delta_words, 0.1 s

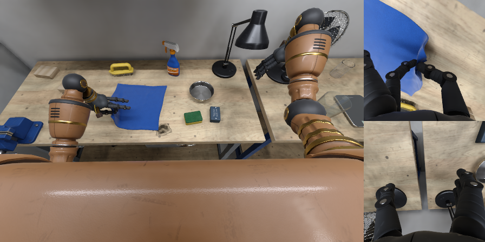R 443 506 552, 0 100 0, -100 0 -2, 126, tips 0 -75 145, 23 74 147, 0 74 147, -23 74 147. L -373 640 406, 11 99 7, -92 13 -37, 0, tips 0 -6 134, 23 -104 128, 0 -22 148, -23 -104 128. Camera 1621, 0 87 49, 100 0 0

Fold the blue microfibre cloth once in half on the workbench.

R right 0 L right 21 up 18 near 2 tipaway 3 cw 8 tipright 2t500497498i500500500m500505499r500500500
